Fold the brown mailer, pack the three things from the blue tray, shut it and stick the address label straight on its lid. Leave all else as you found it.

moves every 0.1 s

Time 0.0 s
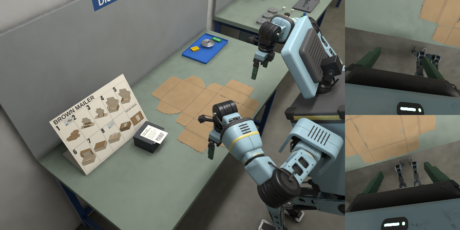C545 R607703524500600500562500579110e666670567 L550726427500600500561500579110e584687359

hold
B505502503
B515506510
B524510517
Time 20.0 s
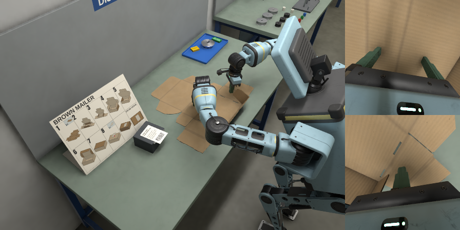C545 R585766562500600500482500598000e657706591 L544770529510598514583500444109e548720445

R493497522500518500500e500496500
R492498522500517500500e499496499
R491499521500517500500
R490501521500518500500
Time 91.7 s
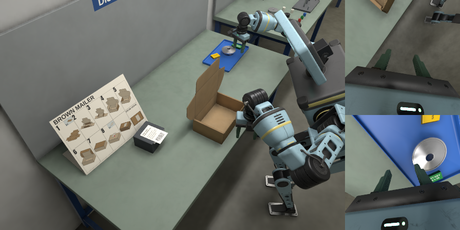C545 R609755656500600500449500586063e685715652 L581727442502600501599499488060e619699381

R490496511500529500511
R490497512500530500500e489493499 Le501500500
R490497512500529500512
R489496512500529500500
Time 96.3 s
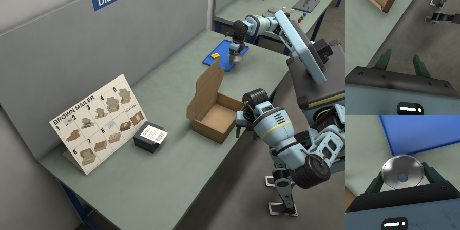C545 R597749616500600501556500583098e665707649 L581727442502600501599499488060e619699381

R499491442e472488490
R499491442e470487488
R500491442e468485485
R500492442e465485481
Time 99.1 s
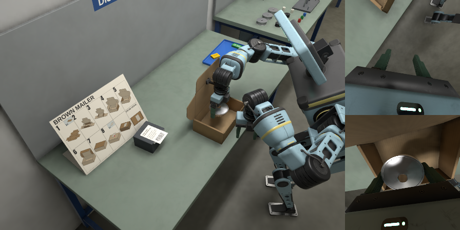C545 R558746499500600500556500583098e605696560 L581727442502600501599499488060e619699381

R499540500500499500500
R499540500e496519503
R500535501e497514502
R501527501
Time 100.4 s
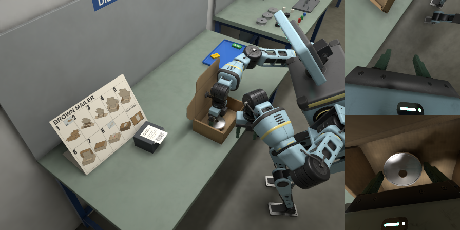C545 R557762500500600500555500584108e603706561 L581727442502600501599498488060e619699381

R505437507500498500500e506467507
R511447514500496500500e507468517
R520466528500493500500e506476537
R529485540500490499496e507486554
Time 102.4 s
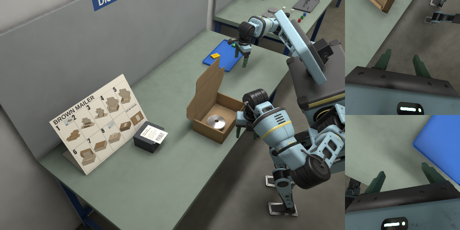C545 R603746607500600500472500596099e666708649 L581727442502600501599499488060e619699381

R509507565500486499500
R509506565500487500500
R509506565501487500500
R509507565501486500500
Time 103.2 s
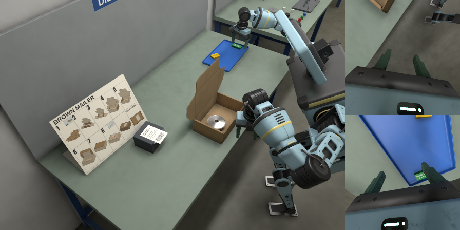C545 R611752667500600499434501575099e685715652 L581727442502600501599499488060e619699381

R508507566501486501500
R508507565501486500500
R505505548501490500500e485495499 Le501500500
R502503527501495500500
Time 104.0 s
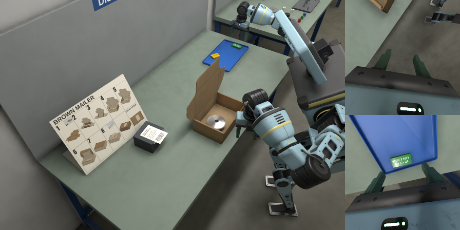C545 R615754691500600500422500562099e679713652 L581727442502600501599499488060e619698381

R498516498500499500500
R497531495500498500500
R498534496500498500500
R498528497
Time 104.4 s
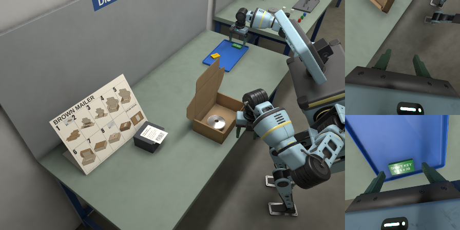C545 R614766690500600500420500560099e680715652 L581727442502600501599499488060e619698381

R499522499
R500516500
R500508500
hold
R500503500500500500466
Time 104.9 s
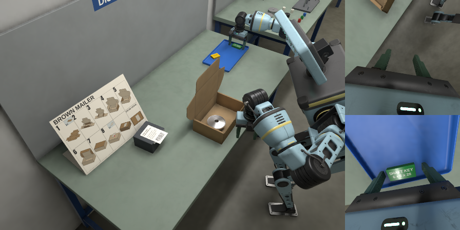C545 R614771690500600500420500561098e681716652 L581727442502600501599499488060e619698381

hold
hold
hold
hold
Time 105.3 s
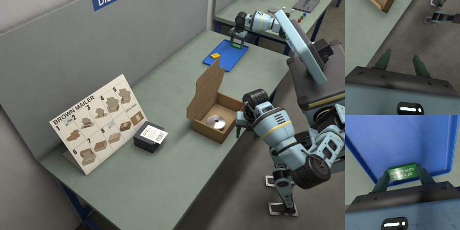C545 R614771689500600500420500560069e681716652 L581727442502600501599499488060e619698381

hold
R501503500500500500494
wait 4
R500488499
R499473494
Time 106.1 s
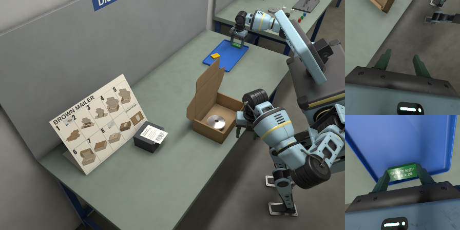C545 R614768689500600500420500560069e681716652 L581727442502600501599498488060e619699381

R496465478500505500500
R493468462500510500500
R490479450500513500500
R489490443499514499500
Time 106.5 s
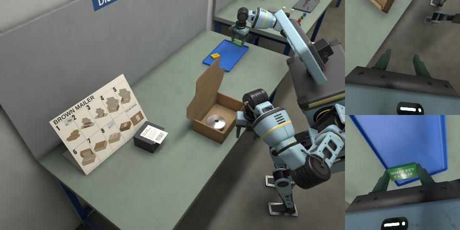C545 R610756672500600501430499572069e684715652 L581727442502600501599499488060e619698381

R489495441499514499500
R489496442499514500500
R488496442499514500500
R488496441499515500500e485494499 Le501500500
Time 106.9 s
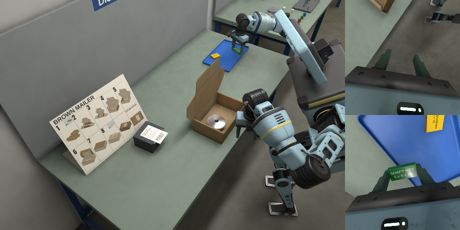C545 R606755647500600500447500585069e682715652 L581727442502600501599499488060e619698381

R488495440499515500500e481493498
R488494441500514500500e477493497
R488496441500514500500e473492496
R488496441499514500500e471490495
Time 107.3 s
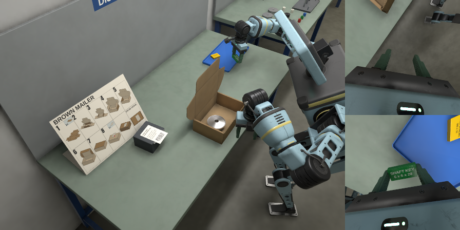C545 R602753624500600501464499593069e672711651 L581727442502600501599498488060e619699381

R489495442499514500500e466489492
R489495442499514500500e462490489
R488496442499515500500e460489486
R488496442499515500500e459487483
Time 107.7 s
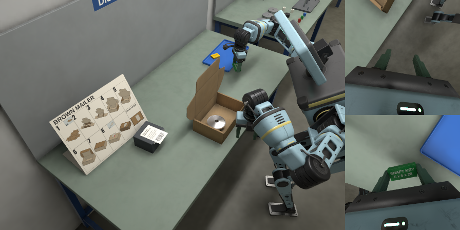C545 R597751599500600500485500599069e657707646 L581727442502600501599498488060e619699381

R488495442500514500500e457487479
R489495442500514500500e456486474
R489496442499514500500e458486471
R488495443499514500500
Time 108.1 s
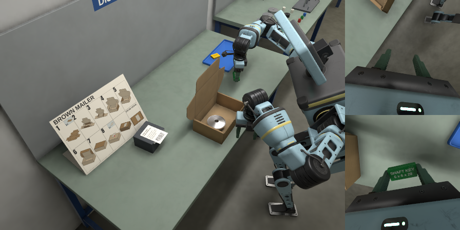C545 R592748571500600500509499600069e638701635 L581727442502600501599499488060e619699381

R489495443499514500500
R489496442499515501500
R488496442500515501500e466487457
R488496442500514500500e469487454
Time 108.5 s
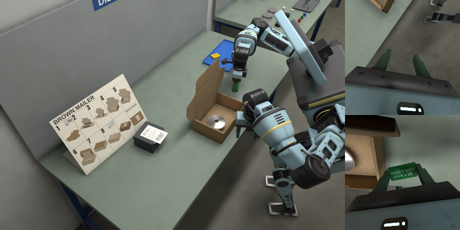C545 R587747549500600500528500596069e621696617 L581727442502600500599498488060e619699381

R489495442500514500500e472489451
R489495443499514501500e476492450
R489495442499514501500e480491448
R489495446500513500500
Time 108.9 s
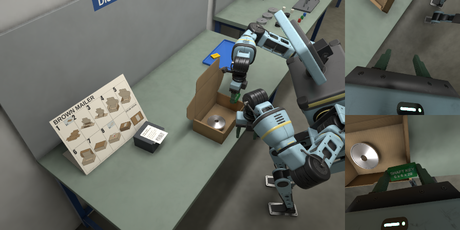C545 R582745520500600500550500587069e611691595 L581727442502600501599499488060e619699381

R493497463500509500500
R497500483499504501500
R498499496
R500499500500500500500
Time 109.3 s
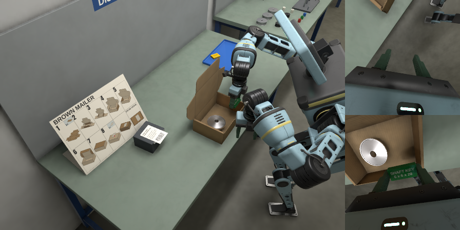C545 R581744513500600500555500583069e608690585 L581727442502600501599499488060e619699381

R500500500
hold
R500503501
R500518500
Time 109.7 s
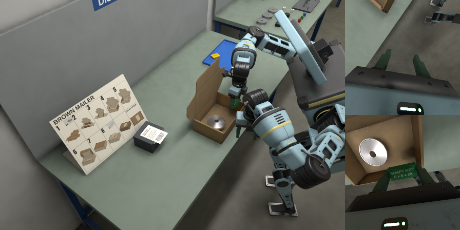C545 R581745513500600500555500583069e608691585 L581727442502600501599499488060e619699381

R500535500
R500543500
R500543500e496518502
R501536500
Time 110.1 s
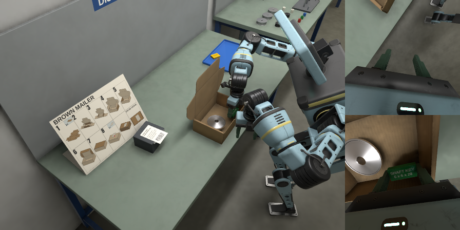C545 R581763513500600500555499583069e606699585 L581727442502600501599499488060e619699381

R500528500
R500520500
R500515500500500500510
R500507500499500500508
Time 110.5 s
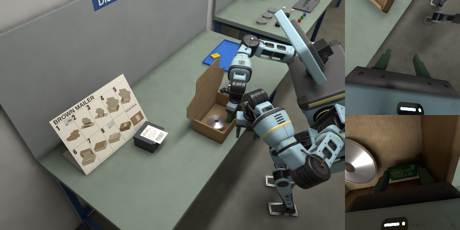C545 R581771513500600500555500584077e605704585 L581727442502600501599499488060e619698381

R500502500
hold
hold
hold
R500475500
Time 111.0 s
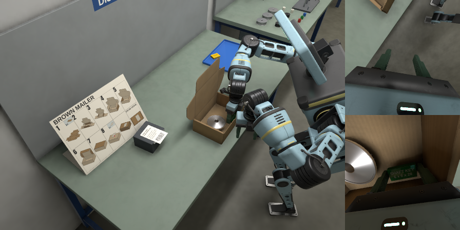C545 R581771513501600500555500584077e605704585 L581727442502600501599499488060e619699381

R500449501e506473502
R501438503500499501500e509466504
R505443509501497500492e510471507
R511460528500494500500e513482526
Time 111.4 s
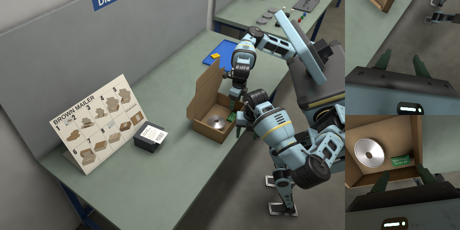C545 R582746516500600500552500585070e608692587 L581727442502600501599499488060e619699381

R517480548500490500486e518493547
R521492558500488499500e523499555
R522496559500487499493
R520498558501487500500
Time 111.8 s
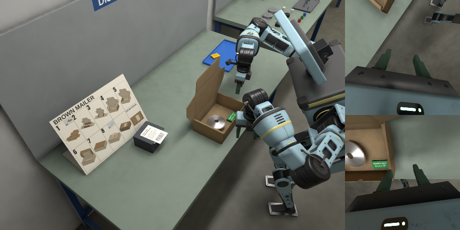C545 R591742540500600499536501593055e618691609 L581727442502600501599499488060e619699381

R517499560501487500500
R509502562500487499500e536512546
R501505563500487499500
R494507562501487499500
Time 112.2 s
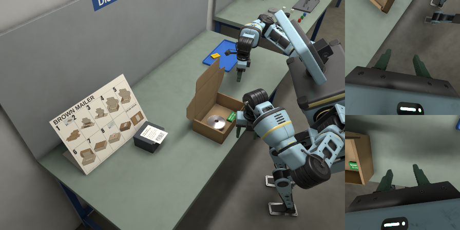C545 R593743567500600499518501598055e633696630 L581727442501600501599499488060e619699381

R491508561501487500500
R489508561501488500500e531514524
R488508562501488500500e528511519
R488507561501487500500e526510516
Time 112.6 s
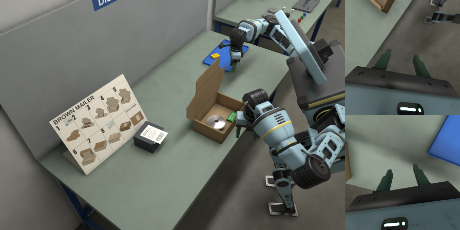C545 R588746593500600500499500600055e646703641 L581727442501600501599499488060e619699381

R488508560500487500500e521510512
R488508560500487500500e517509509
R488508561501487500500e514507507
R488507562501488500500e511505505
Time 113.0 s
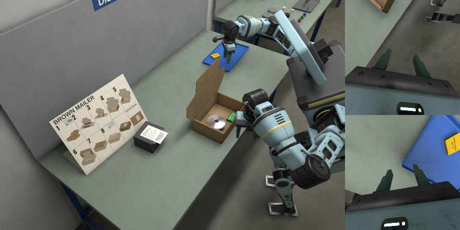C545 R583749619500600499480501598055e654707645 L581727442501600501599499488060e619699381

R488507561501488500500
R488508561501487501500
R487508560501487501500
R487508561500487501500
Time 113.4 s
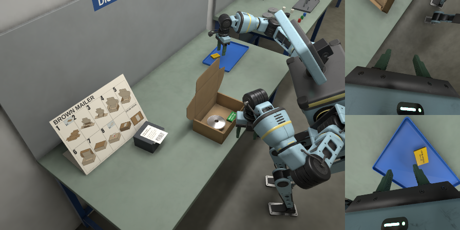C545 R578752646500600499462501592055e655709646 L581727442502600501599499488060e619699381

R488507557500488500500e485499494 Le500501500
R491505539501492500500
R494501518502496501500
R497500505
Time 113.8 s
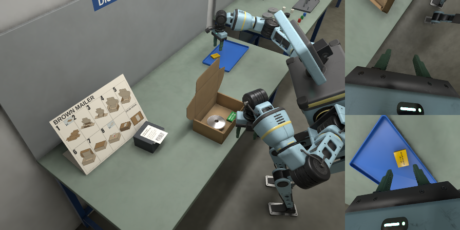C545 R575754660500600500452500588055e650709644 L581727442502600501599499488060e619699381

hold
hold
R497516501500498500500
R494531501500497500500
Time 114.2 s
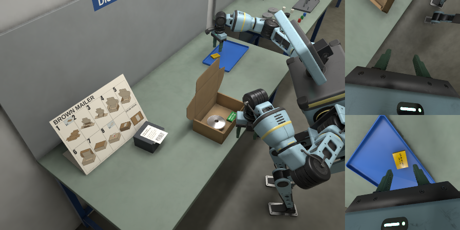C545 R574759661500600500451500587055e649710644 L581727442501600501599499488060e619699381

R495534501
R497527500500499500500
R499520500
R499515500
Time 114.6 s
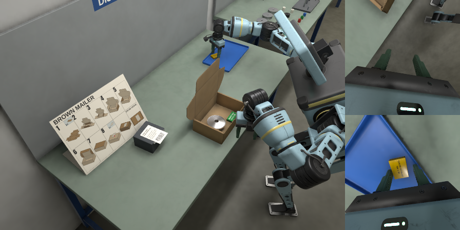C545 R573770661500600500449500586055e648714643 L581727442502600501599499488060e619699381

R500508500
hold
hold
R500501500500500500479
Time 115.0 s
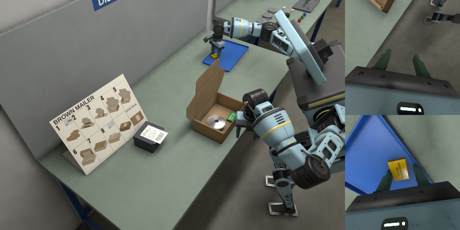C545 R573771661500600500449500586054e648715643 L581727442502600501599499488060e619699381

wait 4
R500501500500500500494
hold
hold
R501486499
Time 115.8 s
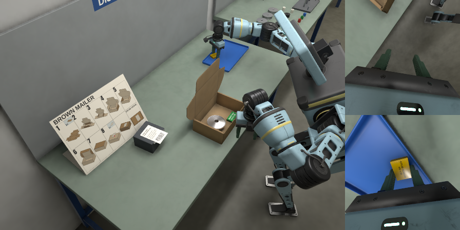C545 R573771661500600500449500586039e648715643 L581727442502600501599499488060e619699381

R501472495e502486501
R504464480500504500500
R508466465500508500500
R510475453500511500500
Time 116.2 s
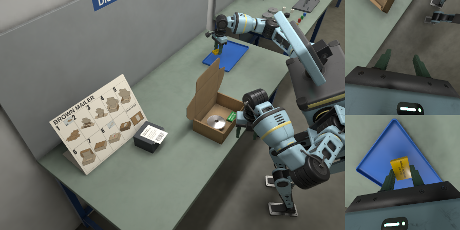C545 R575756650499600501456499590039e651710645 L581727442502600501599499488060e619699381

R511486447499512499500
R511490444499512499500
R512491443499512500500e503496501
R512492443499512500500e499494499
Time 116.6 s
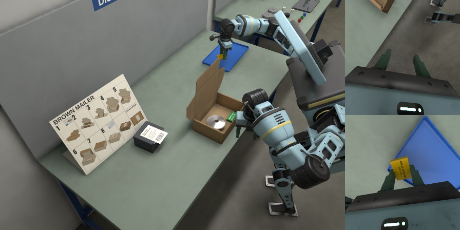C545 R581752626499600501473499596039e654709646 L581727442502600501599499488060e619699381

R512492443499513500500e494495497
R511493443499513499500e490494495
R511492443499512499500
R511491442500512500500
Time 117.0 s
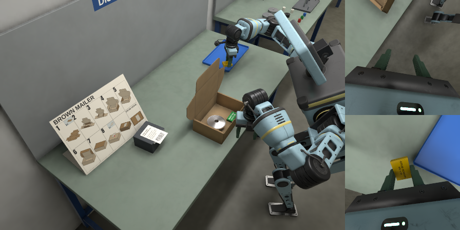C545 R586748602500600500491500600039e651706644 L581727442502600501599498488060e619699381

R512492443500512500500
R512492444499512500500e478489486
R511491444499512500500e476486483
R511491443499512500500e473485479
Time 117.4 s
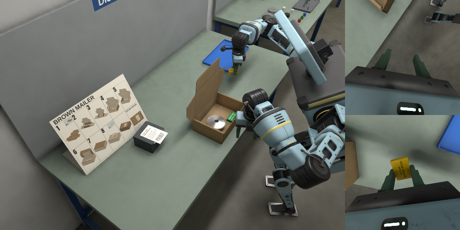C545 R591745578500600501510499600039e641701637 L581727442502600501599499488060e619699381

R511492443499512500500e470486474
R507493444500513500500e470485472
R500495444499513499500e467486465
R489498445499513499500e466488460
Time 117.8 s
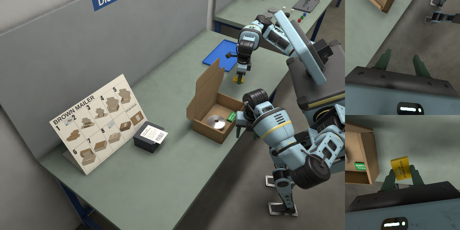C545 R594742556500600500526500597039e628695624 L581727442502600501599498488060e619699381

R479500447500513500500
R471502450500513501500
R468504453499512501500
R466505453499512501500
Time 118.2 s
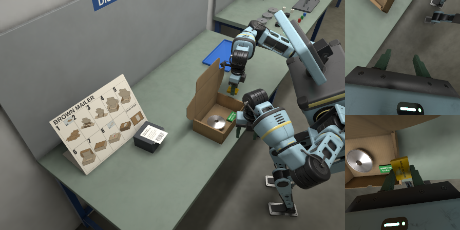C545 R581743531501600500546500589039e614692604 L581727442502600501599498488060e619699381

R468505457500511501500e481498452
R478503470500508501500
R489501486499504501500
R496500497
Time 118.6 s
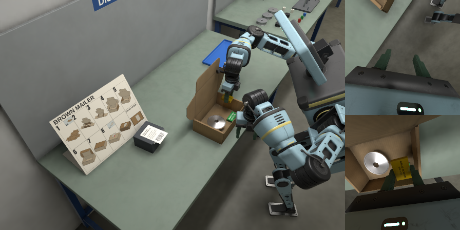C545 R573744520500600500555500584039e609692589 L581727442502600501599499488060e619699381

hold
R499500500
hold
R500503501
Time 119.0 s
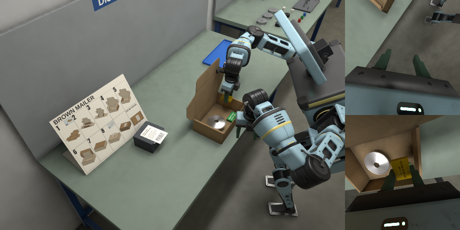C545 R573744520500600500555500584039e609692589 L581727442502600501599499488060e619699381

R499518501500501500500
R498534500
R499543500
R500542500
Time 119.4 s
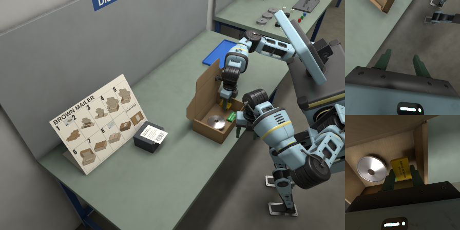C545 R573759520500600500555500583039e607699589 L581727442502600501599499488060e619699381

R500535500e497516501
R500528500e498510499
R500520500
R500514500500500500512
